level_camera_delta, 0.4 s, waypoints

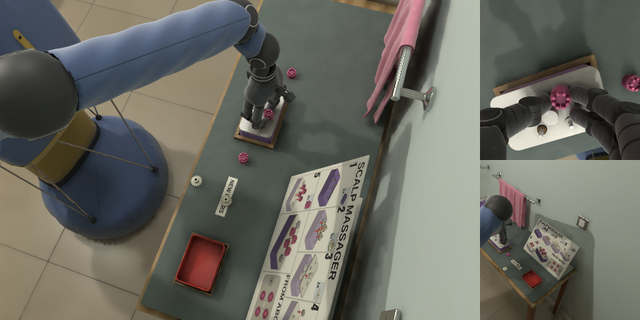R 13 1029 552, 4 100 -2, -66 1 -75, 20, tips 0 -21 177, 15 20 177, -15 23 178. Camera 1114, -5 93 37, 100 5 0

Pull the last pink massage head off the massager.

R498501501492500480485t500506498i500491497m500501501
